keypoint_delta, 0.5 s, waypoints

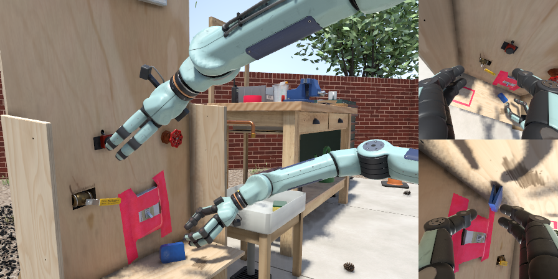R -59 385 1031, -83 56 2, 16 28 -95, 46, tips 0 -35 176, 15 33 178, -15 33 178. L -175 43 722, -67 55 50, 30 -42 86, 100, tips 0 63 177, 15 -60 178, -15 -60 178. Camera 477, 0 7 100, 100 -1 0

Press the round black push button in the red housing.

R572452472500503495500500503t500500500i500501500m500500500 L500500499501498505498502497t500500500i500500500m500500500
